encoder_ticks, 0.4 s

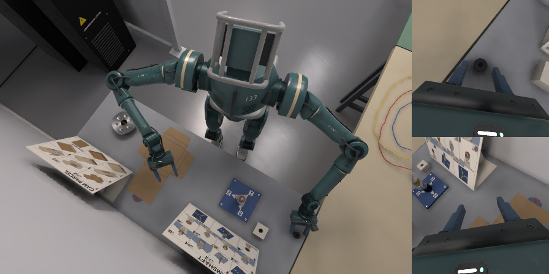R joints 68 73 -85 123 -123 38 26, 475 -219 189, 58 40 -71, 58 -81 1, 72. L joints 56 67 -93 83 -157 24 75, 545 460 28, 70 10 -71, 14 -99 1, 56. Torso joints 507. Base. Camera 534 50 1304, -25 -13 -96, -28 96 -5
2826,2877,1078,3446,651,2479,2339,72,2682,2809,995,2998,264,2317,2898,56,507,0,0,2048

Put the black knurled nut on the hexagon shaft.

2826,2873,1078,3443,652,2481,2339,72,2675,2757,992,2912,280,2283,2883,56,507,0,0,2048
